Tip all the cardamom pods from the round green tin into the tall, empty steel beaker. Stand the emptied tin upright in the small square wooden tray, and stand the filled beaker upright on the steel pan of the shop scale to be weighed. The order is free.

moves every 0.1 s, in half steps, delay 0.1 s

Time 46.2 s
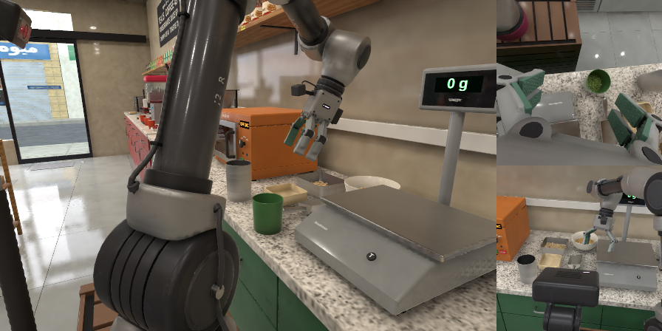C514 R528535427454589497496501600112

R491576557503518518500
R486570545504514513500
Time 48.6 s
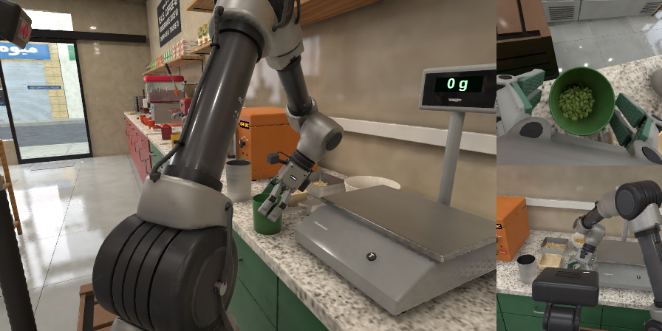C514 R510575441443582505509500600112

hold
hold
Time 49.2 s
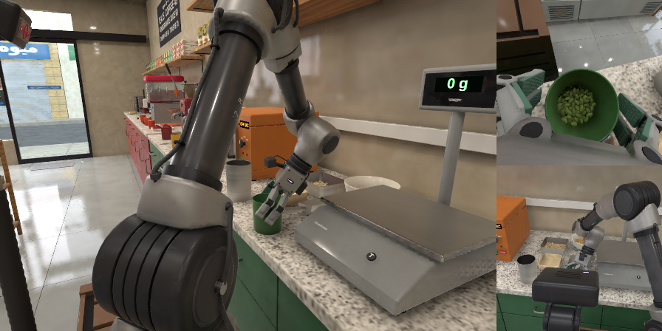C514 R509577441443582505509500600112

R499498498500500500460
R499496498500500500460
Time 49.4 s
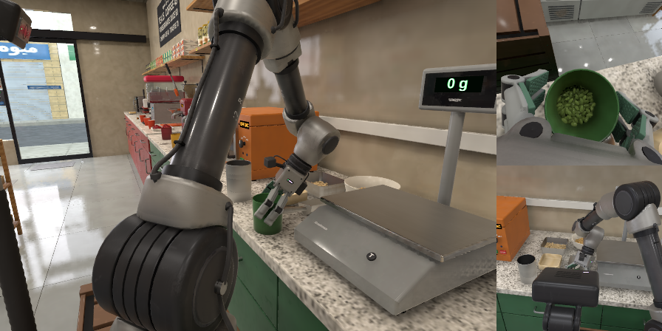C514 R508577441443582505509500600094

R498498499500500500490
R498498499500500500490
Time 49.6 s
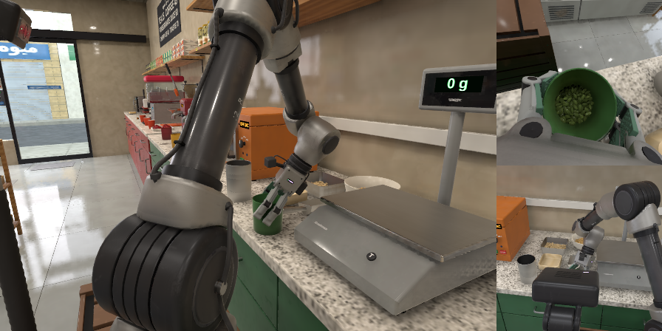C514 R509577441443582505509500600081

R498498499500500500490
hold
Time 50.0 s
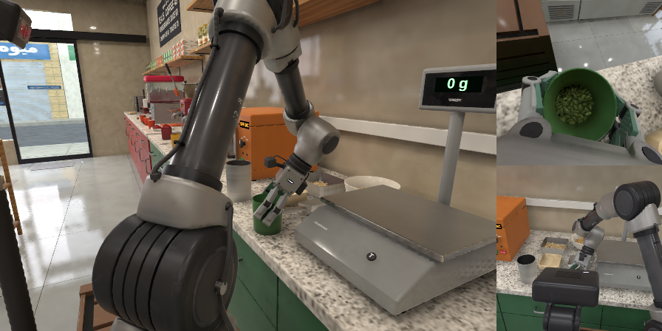C514 R509577441443582505509500600081

hold
hold
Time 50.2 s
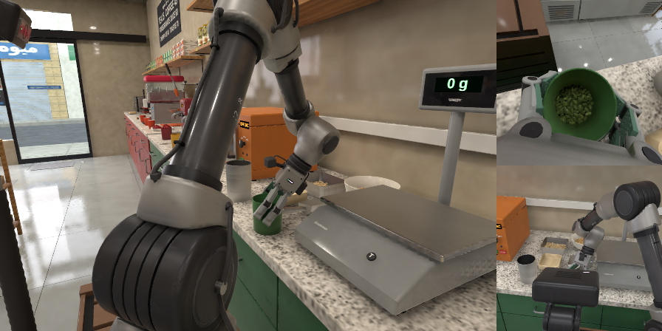C514 R509577441443582505509500600081

R499488498
R499476498
R498454501
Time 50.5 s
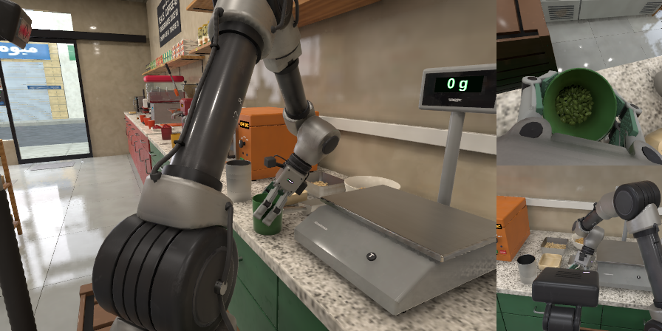C514 R509576441443582505509500600081

R499434502501502496500
R500416508504504484500
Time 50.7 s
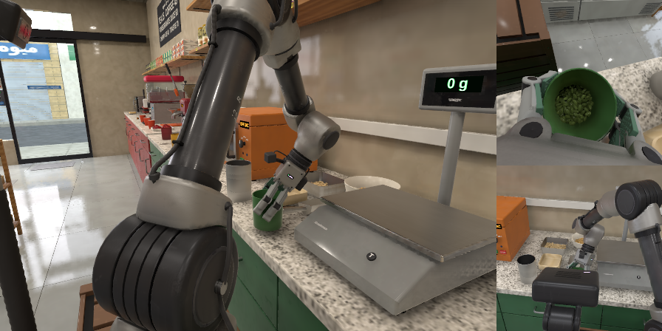C514 R509572441443582505509500600081

R502408516505506474500
R502410531504508468500
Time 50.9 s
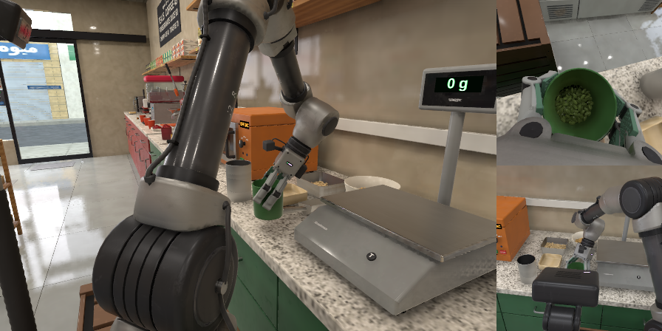C514 R509564442447585507511499599081

R503420543505508465500
R503434557505508465500
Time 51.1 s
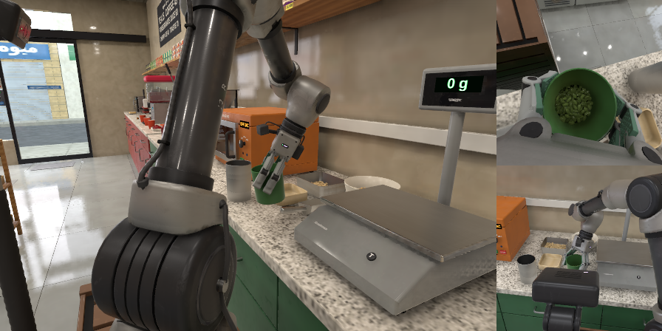C514 R509554445458590509513496599081

R503448570505508465500
R503462580503508464500
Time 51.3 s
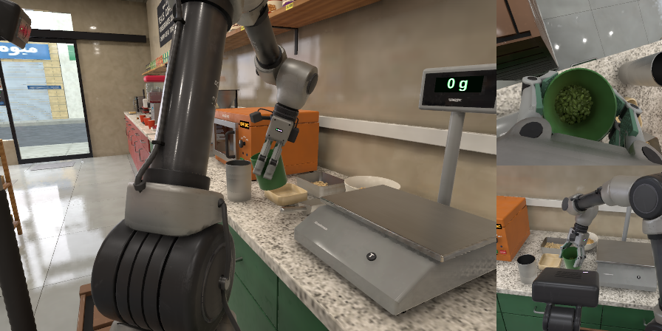C514 R510546453473596512516492598081

R505472584503510464500
R503482586504510463500
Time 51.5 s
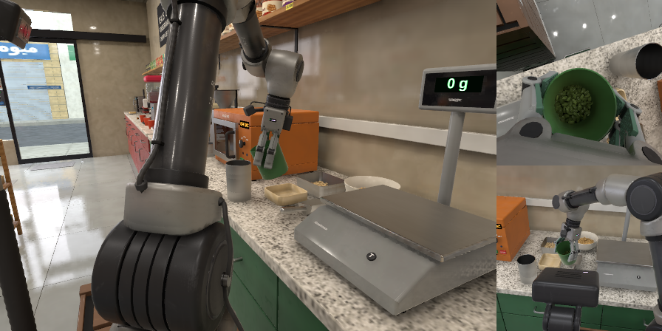C514 R510543460483598513517490598081

R501488587504508463500
R502494589502508462500
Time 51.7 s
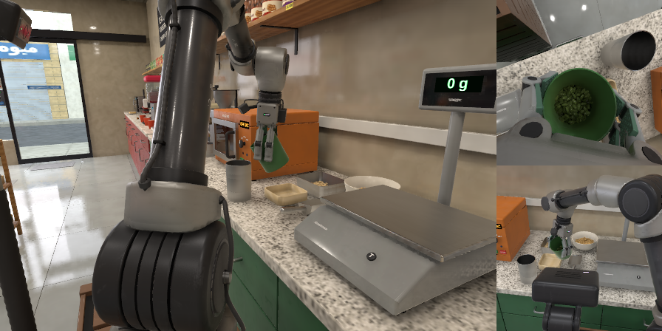C514 R511541469496599514520487597081

R499500587500508463500
R497508586500508463500
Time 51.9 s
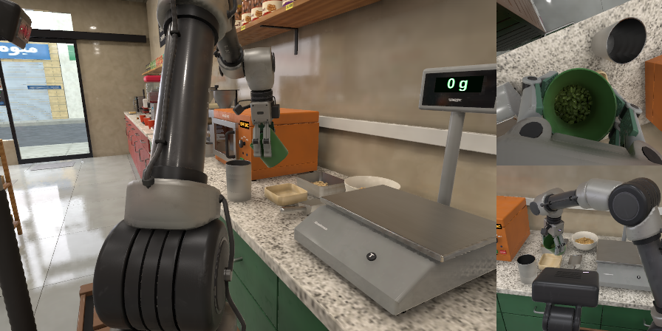C514 R511540479510598514521484597081

R494516583500508463500
R488526570501506466500
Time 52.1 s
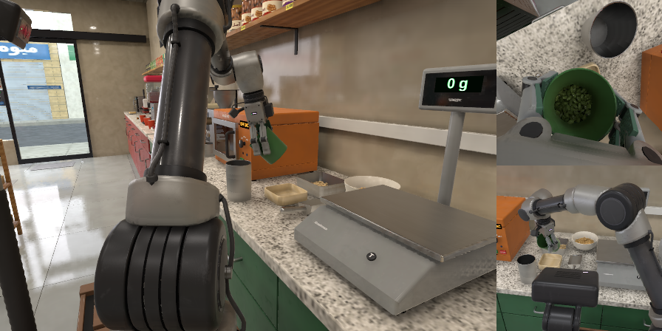C514 R511541488524596513522482596081

R482532555500504471500
R484530531500502477500
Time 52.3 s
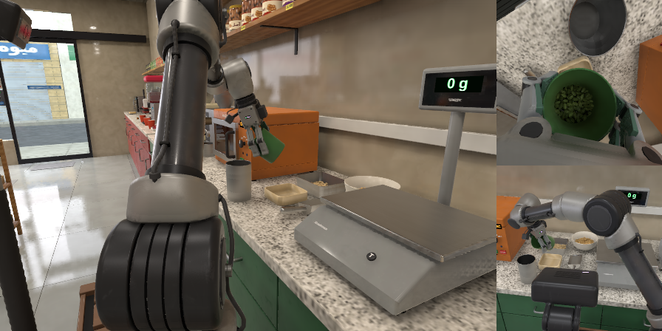C514 R510544496536593511522480595081

R485524514500500484500
R492512502
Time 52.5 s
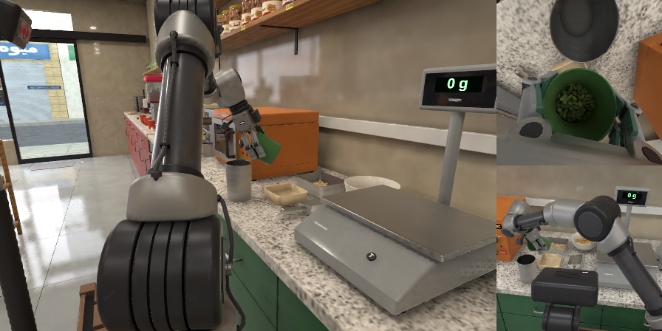C514 R508547501544589511521478595081

hold
hold
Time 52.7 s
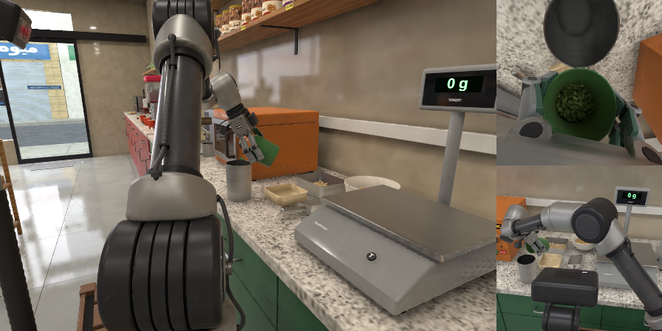C514 R507549501547587511520477595081

hold
hold
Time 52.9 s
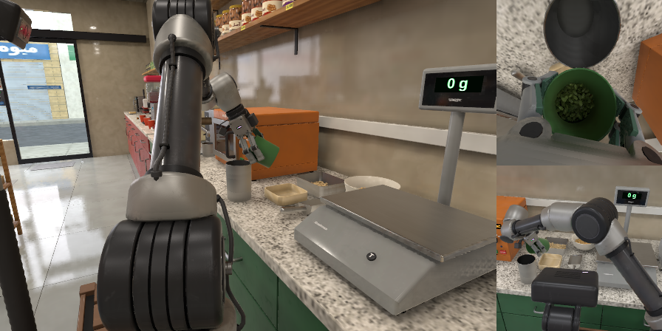C514 R507549501547588511520477595081

hold
hold
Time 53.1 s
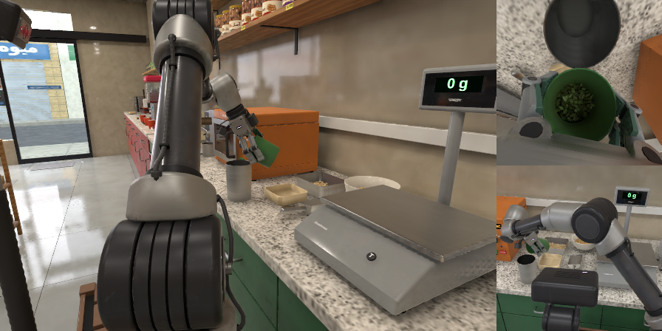C514 R507549501547588511520477595081

hold
R500496494
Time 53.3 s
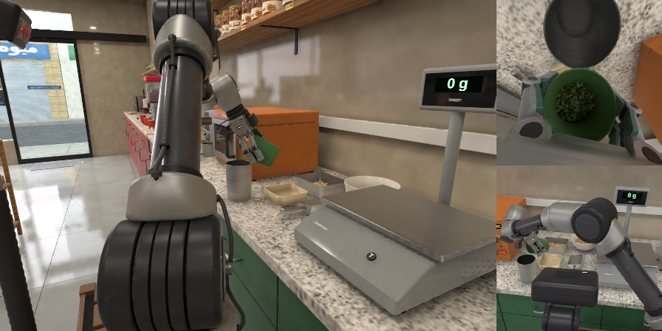C514 R507549501547588511520477595081

hold
hold
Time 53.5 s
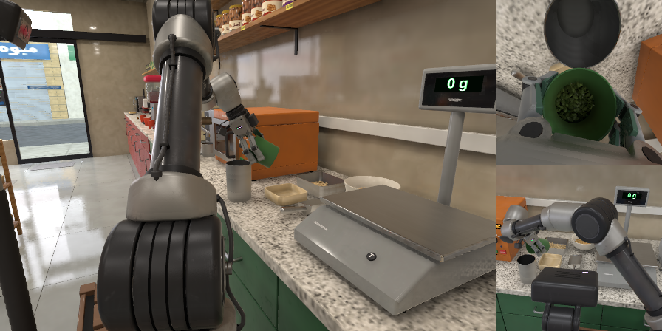C514 R507549501547588511520477595081

hold
hold
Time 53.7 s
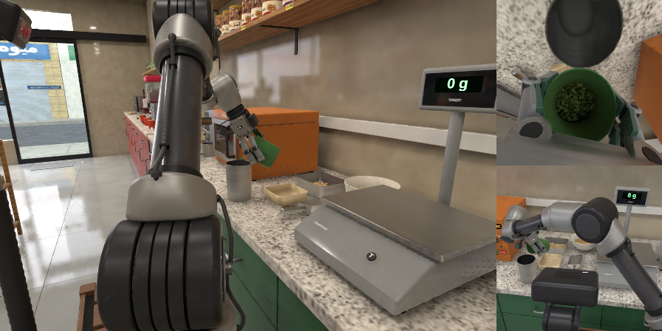C514 R507549501547588511520477595081

hold
R498494499500500492500
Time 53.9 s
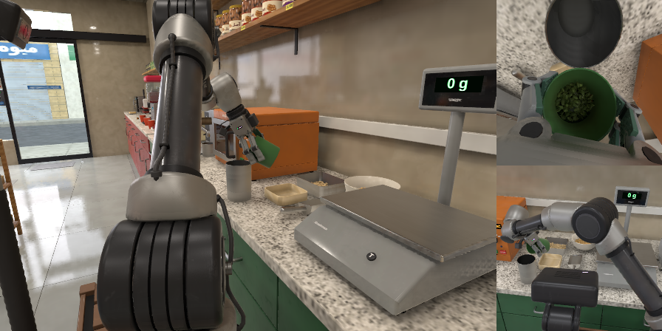C514 R507549501547588511520477595081

R494492500498500486500
R492492500498500478500
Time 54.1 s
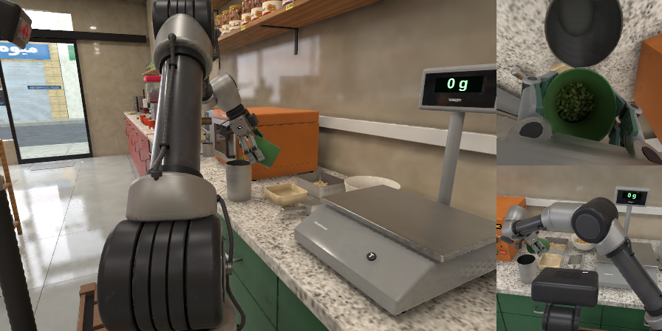C514 R507549501549587511520477595081

R490490501498500469500
R485488500498498463500
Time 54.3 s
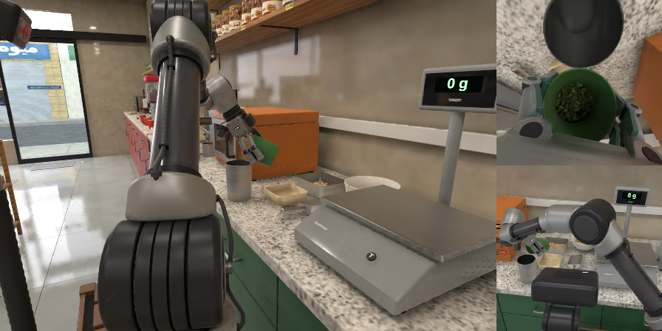C514 R507549501555583510518477595081

R485490500498500463500
R487492499497500466500
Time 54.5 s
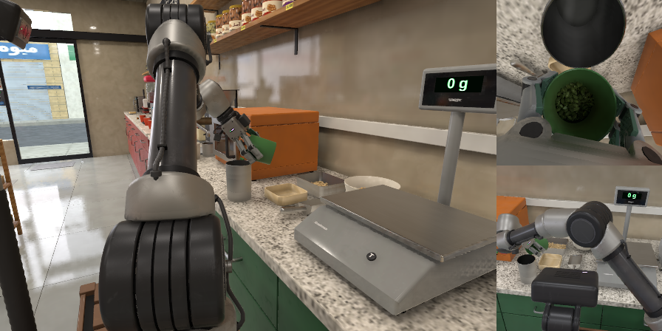C514 R505548502568573509514475596081

R488492501497500466500
R488490501497500468500
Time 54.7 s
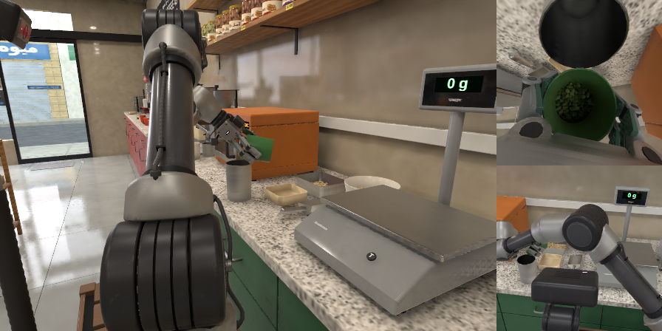C514 R504547502574566508512475596081

R489492499498500471500
R489492499497500476500
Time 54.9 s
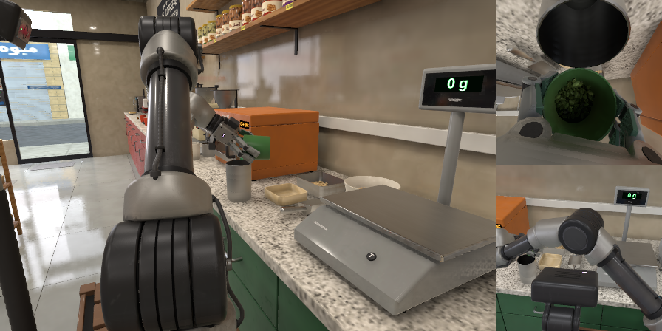C514 R503547502582557508509474596081

R491492498498500478500
R491492498498500478500
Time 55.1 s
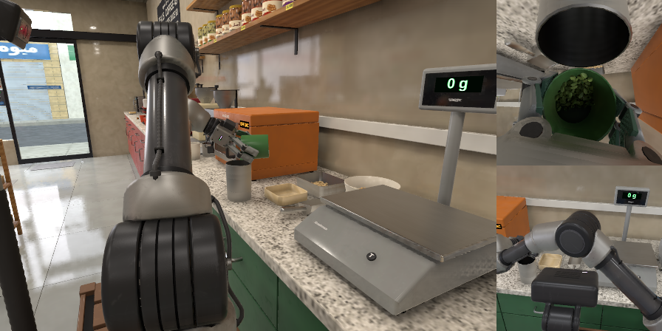C514 R502546502587549507506474596081

R491494498498500478500
R489494499498500478500
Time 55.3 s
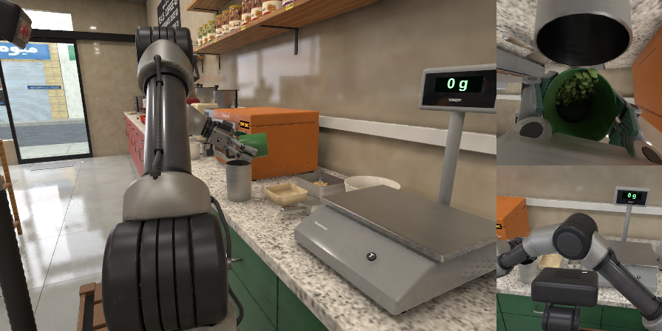C514 R501546502590542507504475597081

R489494499498500478500
R489494499498500478500
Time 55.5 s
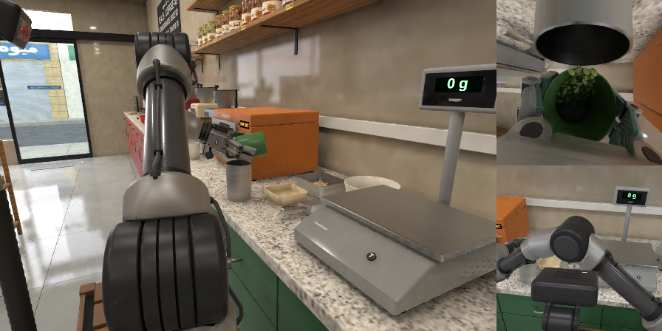C514 R500546503594535507502475597081

R491494498498500478500
R491494496498500478500
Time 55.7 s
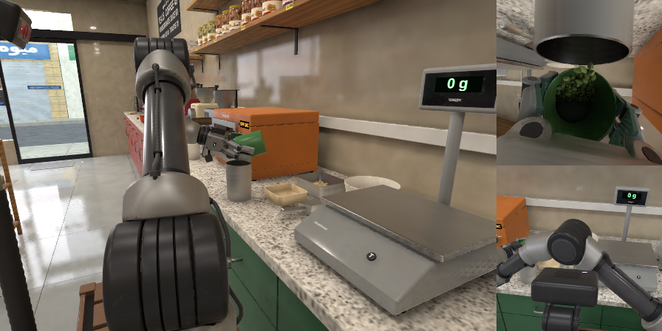C514 R499545503596527507500476597081

R489494497498500478500
R489494499499500480500
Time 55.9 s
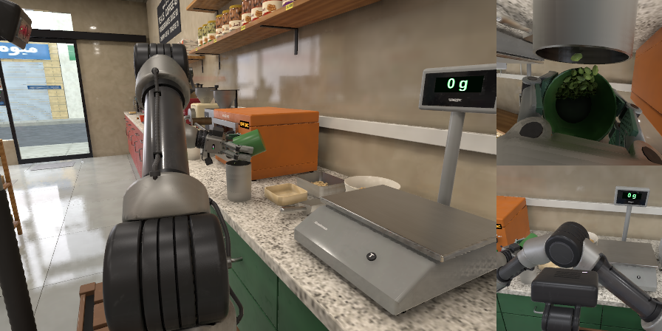C514 R498545503598519506498477597081

R489494499499500480500
R491494498499500480500
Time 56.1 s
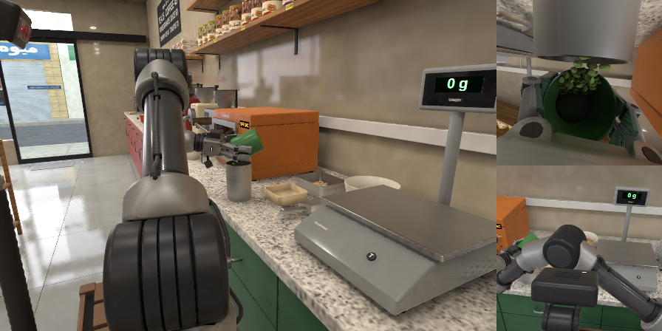C514 R497545503599512506497478597081

R491496498499500482500
R493494498500500485500
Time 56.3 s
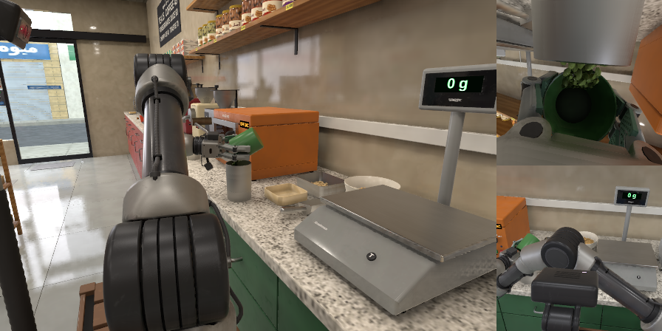C514 R496545503600504506495479598081

R495496497499500490500
R497496497
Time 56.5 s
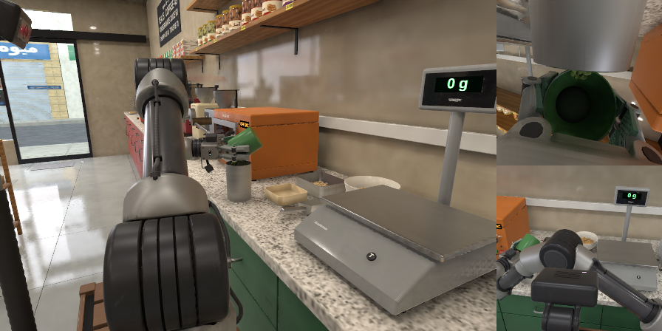C514 R495544503600498506493479598081

hold
hold
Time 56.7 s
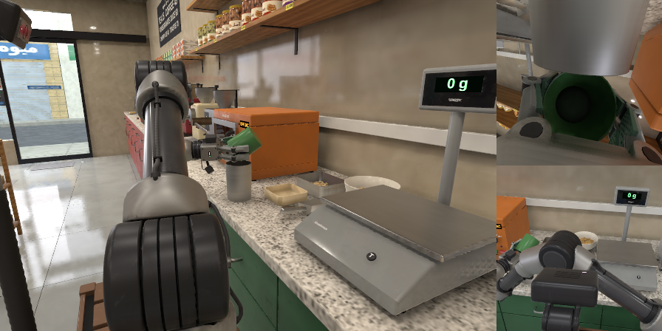C514 R495545503600497506493480598081

hold
hold
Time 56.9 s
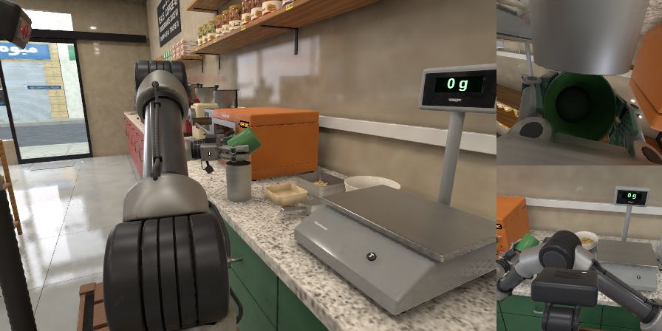C514 R495545503600497506493479598081

hold
hold
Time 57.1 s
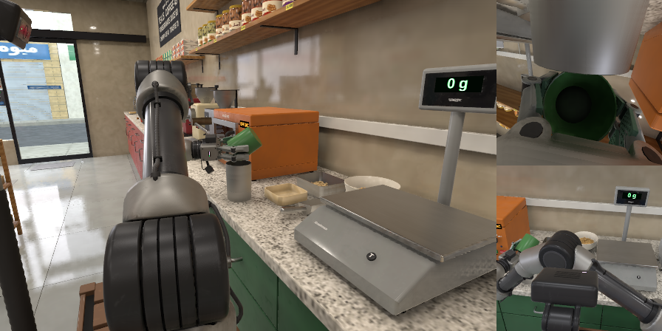C514 R495545503600497506493479598081

hold
hold
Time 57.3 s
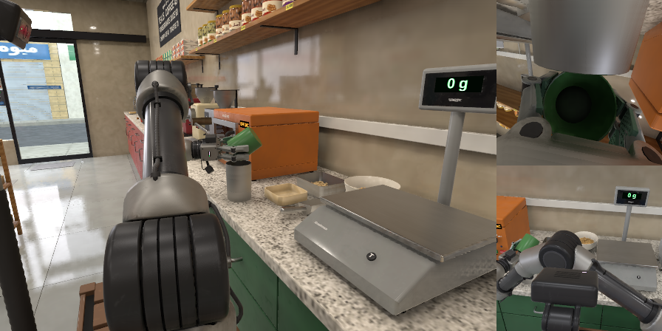C514 R495545503600497506493479598081

R501496498501500504500
R505498496501500512500
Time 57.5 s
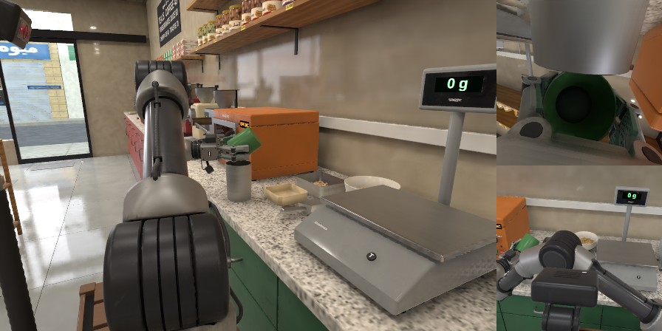C514 R495545503600497506493479598081

R509498495502500522500
R511498495504500530500
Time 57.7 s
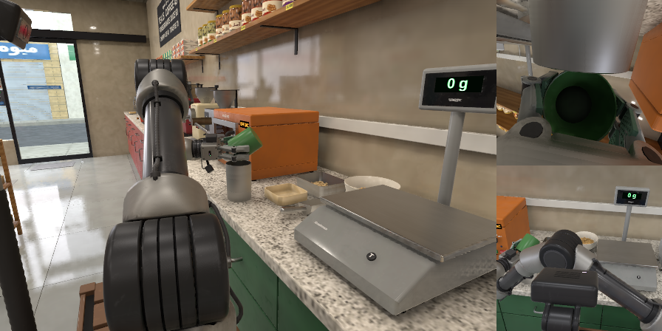C514 R496545503600501506494479598081

R513500494503500534500
R515500494504500536500
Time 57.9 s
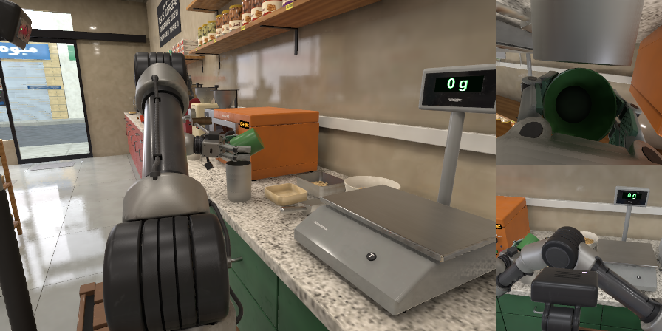C514 R497545503599511506497477597081

R517496495504500538500
R519492495504500538500
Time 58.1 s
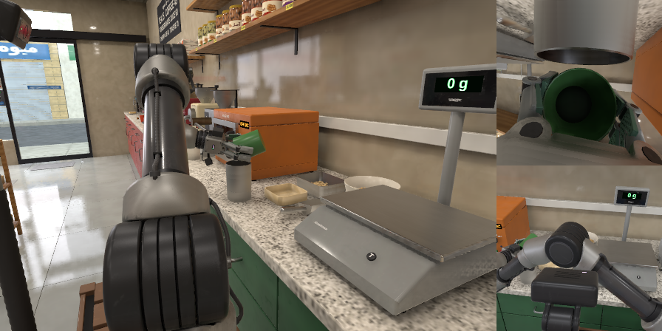C514 R499546503597524506500476597081

R519492495504502538500
R519494493504506538500
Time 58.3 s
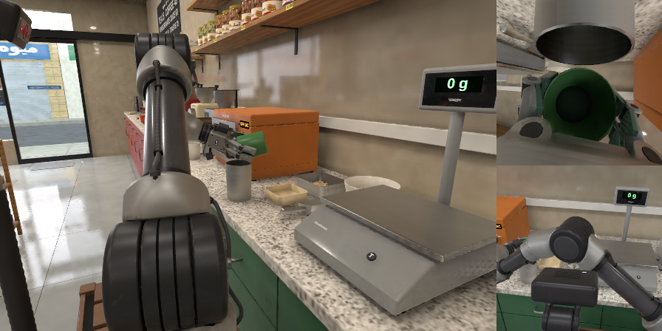C514 R501545502592538507503474597081

R521496494506508536500
R524496496506510536500
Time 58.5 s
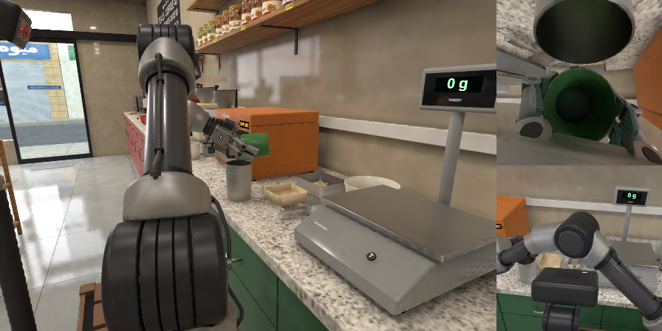C514 R503545502586551506509474596081

R522496496506512536500
R521498494505512534500
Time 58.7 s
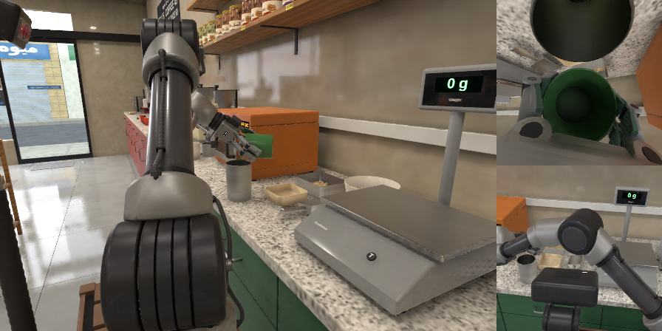C514 R506545502577564503518474595081

R519498495507510533500
R521498494508510535500
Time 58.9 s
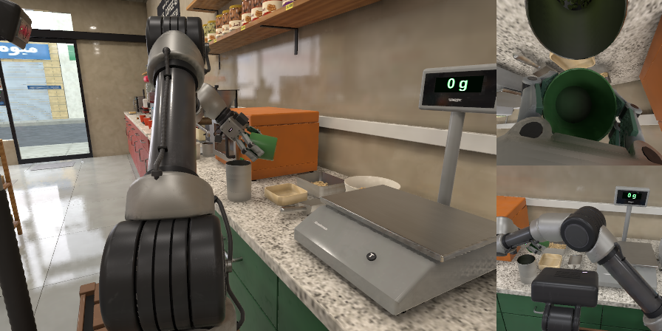C514 R508546502570571502524474594081

R522498496510512535500
R522500496510512535500
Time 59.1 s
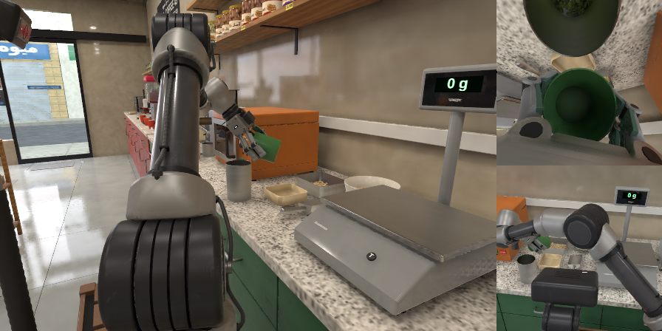C514 R511546501560580502530475592081

R520502497510510535500
R520502497511510532500
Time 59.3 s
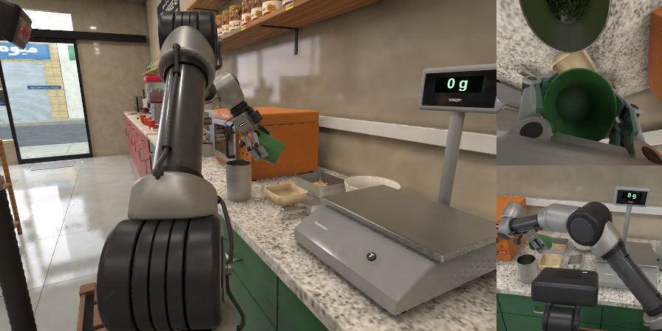C514 R513547501549587502538477590081

R519500495511512532500
R521500494512512534500
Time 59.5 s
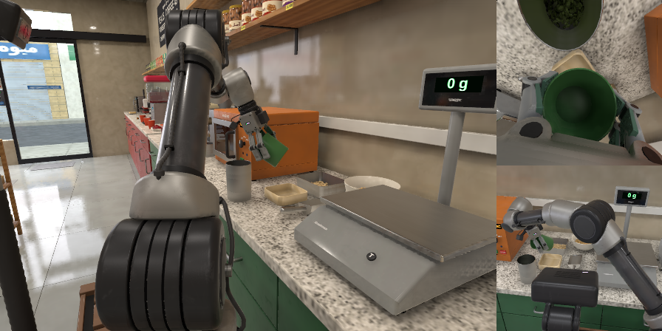C514 R515548501538592504544478587081

R522502496513512534500
R520504497513512534500
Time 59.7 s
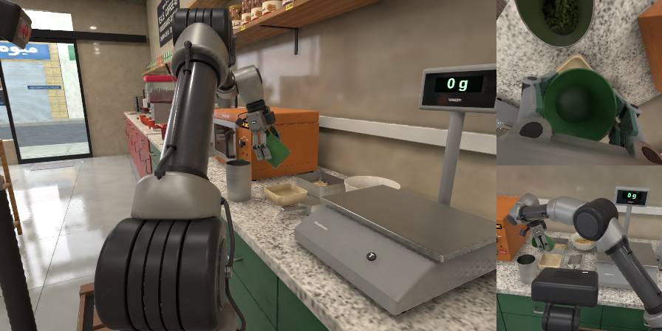C514 R517548501526596506550481584081

R520504497513510534500
R520504497515510533500
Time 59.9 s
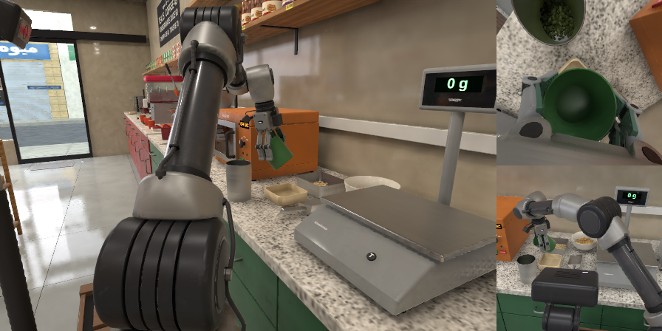C514 R520549501514598510556483581081

R520506497515512531500
R517508495515512531500
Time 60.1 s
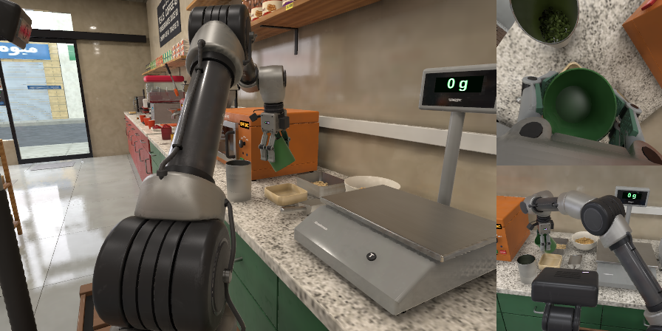C514 R522550501503599516561486578081

R517510495517510531500
R517510495519510532500
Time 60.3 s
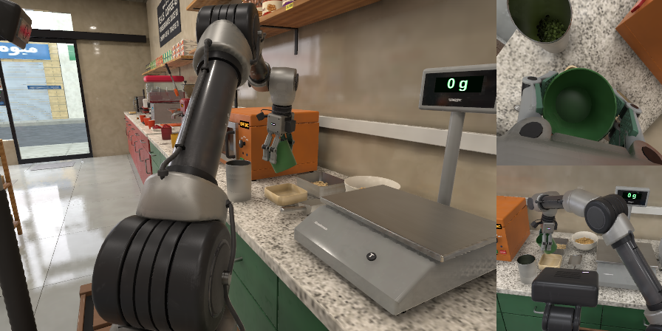C514 R524552501489597523567490574081

R515512496519512532500
R513516496517512531500
